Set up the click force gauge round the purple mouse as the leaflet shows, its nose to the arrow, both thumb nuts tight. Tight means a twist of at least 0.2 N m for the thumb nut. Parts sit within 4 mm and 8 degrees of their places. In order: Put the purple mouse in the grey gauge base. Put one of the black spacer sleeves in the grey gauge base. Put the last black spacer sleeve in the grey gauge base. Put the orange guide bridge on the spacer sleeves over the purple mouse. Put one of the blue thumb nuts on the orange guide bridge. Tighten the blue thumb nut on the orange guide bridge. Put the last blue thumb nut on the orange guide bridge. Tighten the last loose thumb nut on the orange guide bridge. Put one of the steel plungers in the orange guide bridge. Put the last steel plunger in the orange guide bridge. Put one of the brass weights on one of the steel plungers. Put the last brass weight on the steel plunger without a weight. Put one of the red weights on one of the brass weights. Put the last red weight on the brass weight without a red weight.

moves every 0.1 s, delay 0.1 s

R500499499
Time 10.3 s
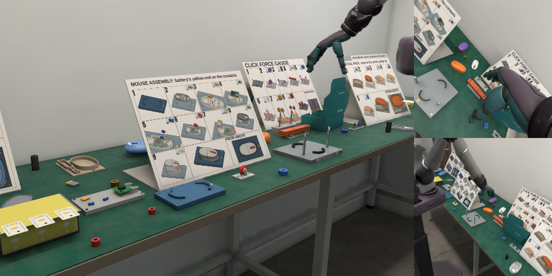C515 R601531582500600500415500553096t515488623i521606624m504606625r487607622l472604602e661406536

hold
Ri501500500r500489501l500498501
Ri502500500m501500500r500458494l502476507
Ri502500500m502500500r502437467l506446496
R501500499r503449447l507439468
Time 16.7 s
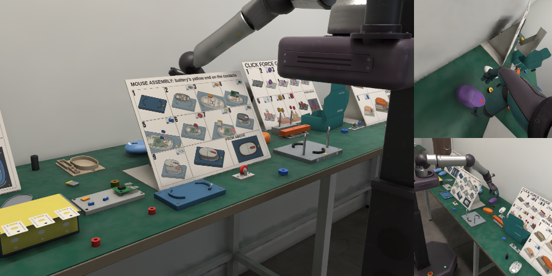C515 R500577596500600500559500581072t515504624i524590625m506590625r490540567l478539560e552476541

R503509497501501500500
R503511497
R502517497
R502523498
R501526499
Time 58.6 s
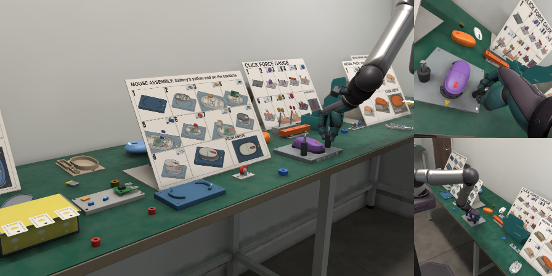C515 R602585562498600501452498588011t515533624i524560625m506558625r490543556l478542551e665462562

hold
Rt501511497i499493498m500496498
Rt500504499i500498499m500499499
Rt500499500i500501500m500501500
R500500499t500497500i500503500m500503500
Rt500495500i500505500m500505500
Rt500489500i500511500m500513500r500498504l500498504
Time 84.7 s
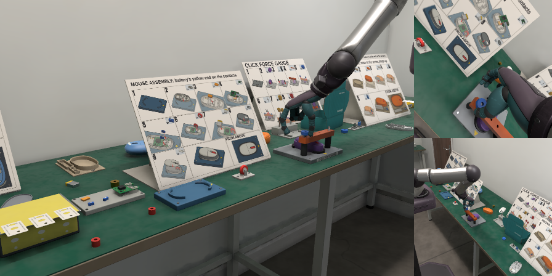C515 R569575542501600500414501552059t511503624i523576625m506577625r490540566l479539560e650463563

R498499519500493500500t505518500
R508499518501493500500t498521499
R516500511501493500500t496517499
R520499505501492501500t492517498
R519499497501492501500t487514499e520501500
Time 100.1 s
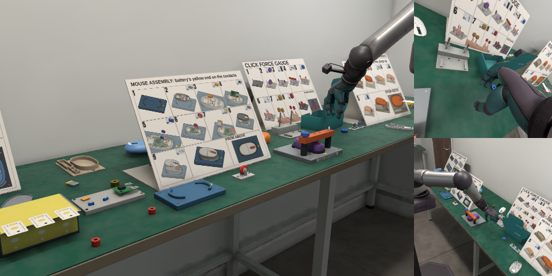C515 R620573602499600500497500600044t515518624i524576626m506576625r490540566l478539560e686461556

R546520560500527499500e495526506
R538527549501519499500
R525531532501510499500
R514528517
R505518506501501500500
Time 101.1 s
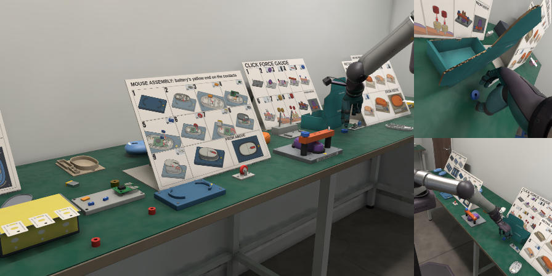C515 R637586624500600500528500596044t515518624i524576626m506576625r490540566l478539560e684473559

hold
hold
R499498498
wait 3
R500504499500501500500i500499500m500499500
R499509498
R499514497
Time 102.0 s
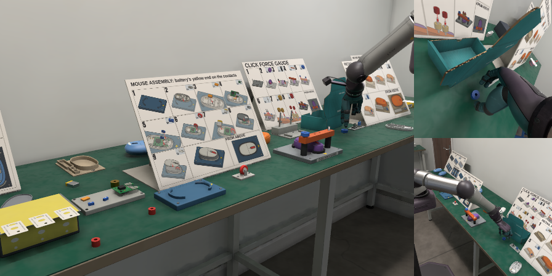C515 R637587624500600500528500596043t515518624i524576626m506576625r490540566l478539560e683474559

R499516498501501500500
R500514498
R500511499
R500506499
Re502506499
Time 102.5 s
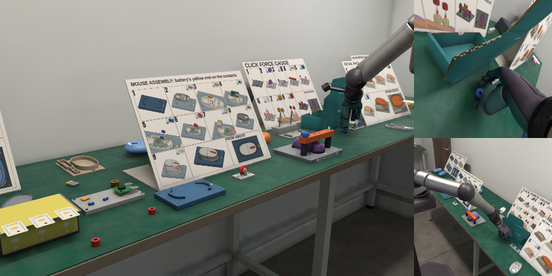C515 R637592624500600500529500596043t515518624i524575626m506575625r490540566l478539560e682478559

hold
hold
hold
hold
Rt500505500i500495500m500495500
hold
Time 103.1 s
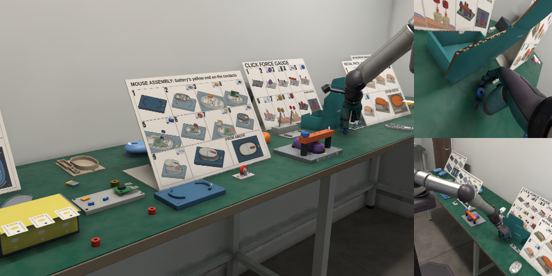C515 R637593624500600500529500596043t515518624i524575626m506575625r490540566l478539560e682479559

Ri500494500m500495500
Rt500504500i500494500m500495500
Rt500504500i500494500m500496500
Rt500504500i500494500m500495500
Rt500504500i500494500m500495500
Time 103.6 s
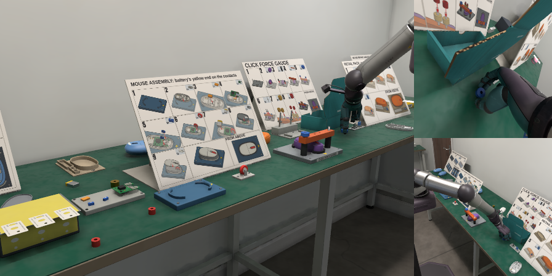C515 R637593624500600500529500596028t515524624i524566626m506567625r490540566l478539560e682479559

Rt500504500i500494500m500495500
Rt501500500i500499500m500495500
Rt500501500i500497499m501500500
Rt501509498i499494498m500498499r500500499l501501499
Rt501517495i499491497m500495497r500500497l501500497
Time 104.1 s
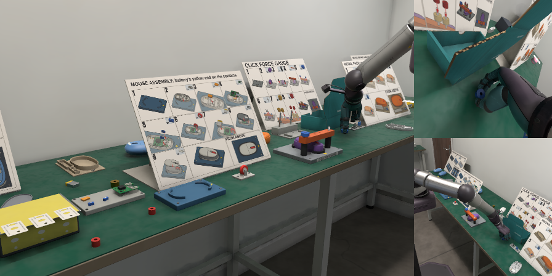C515 R637593624500600500529499596022t515525625i524562626m506562626r490540566l478539560e682479559

hold
Rt502516496m499494498r500500497l501500497
R500493499i498491497r500500497l501500497
R500482499r500500497
R497468494i498490497m500494497r500500497l500500498
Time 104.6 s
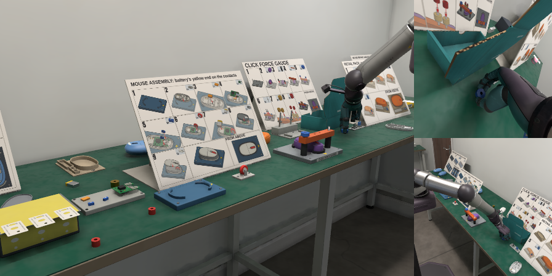C515 R637593624500600500529500596019t515528624i524561626m506562625r490540562l479539556e683479559

R493455486t502516496r500500497l500500498
R485451471500495500500m500493497l500501498e511460493
R475454454499488500500t502518495i498489497r500501498l500501498e511459491
R466462439499477500500t503520494i498488496m500492497r500501498e513463489
R460470430499467500500l500501499e511466489
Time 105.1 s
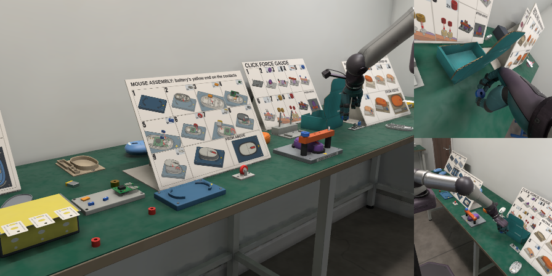C515 R633577616500600501525499597018t515528624i524561626m506562625r490540558l479540553e686465557

R458477426500460500500i497488496r500501499e509472490
R457480424500456500500t503521494l500501499e507476491
R457482422500455500500e503479493
R457483422499454500500r499501499e500481494
R459487426499459500500e495488498
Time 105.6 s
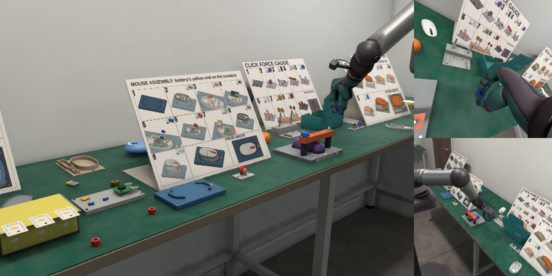C515 R616566587501600501472499596018t515528624i524561626m506561625r490541557l478541551e689453553

R464494435499468500500
R473504450500479501500
R483515468
R491518483
hold
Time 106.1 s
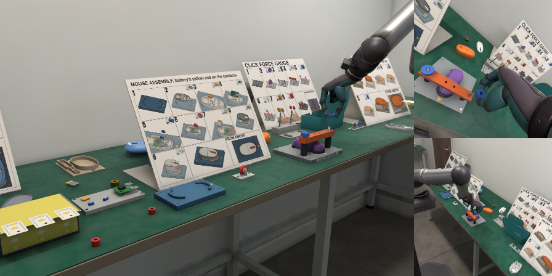C515 R602565563500600501435500576018t515528624i524561626m506561625r490542556l478541551e686453554

hold
hold
R501500499
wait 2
R500501500499500500500
R500502500
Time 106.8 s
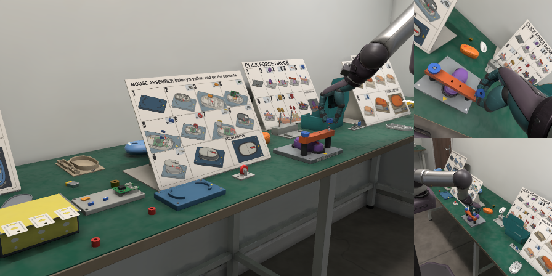C515 R601569561500600500434500575018t515528624i524561626m506561625r490542556l478541551e686458556

R500503501499500501500
R500503500499500501500
R500504500
R500505499499500501500
R500505499
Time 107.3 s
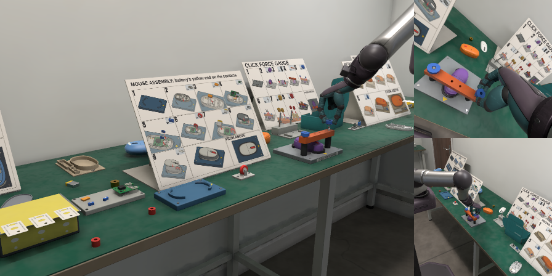C515 R601570562499600499434500575018t515528624i524561626m506561625r490542556l478541551e686458556

R500505499
R500505500
R500505500
R500505499
R500505499
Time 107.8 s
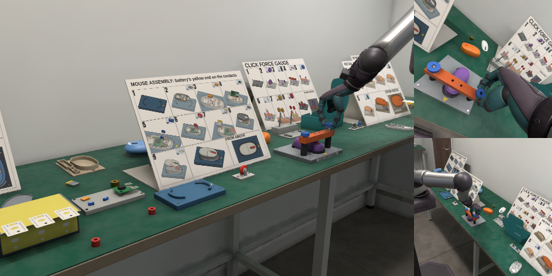C515 R601572562498600498434500575018t515528624i524561626m506561625r490542556l478541551e686461556

hold
hold
R500499499
hold
hold
hold
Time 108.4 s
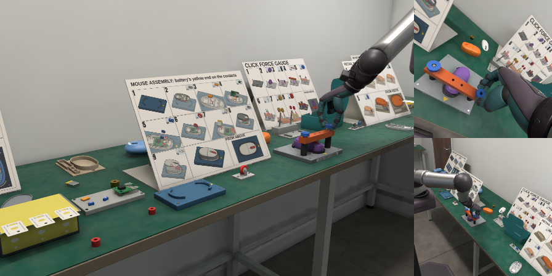C515 R601573562498600498434500575018t515528625i524561626m506561625r490542556l478541551e686462557

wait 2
Rt501512497i499493498m500496499r500501500
Rt500501500i500499500m500499500r500500499
Rt500498500i500502500m500502500r500499500
Rt500496500i500504500m500504500r500499500
Rt500492499i500512499m500510499r500499502l500499501
Rt500488499i499515499m500514500r500501504l500499503
Rt500493499i499511499m500511500r500499505l501497504
Rt500498500i500504500m500505501l501499505
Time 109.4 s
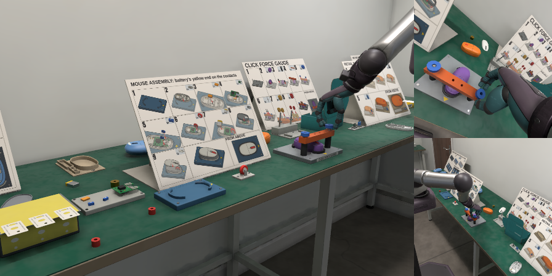C515 R601573562498600498434500575038t515519624i524572625m506571625r490541558l478540552e686462557

Rr500498504
Rl500500502
R499501501r500500502l500500502
R495502507r500500502
R490503508500499500500l500500502
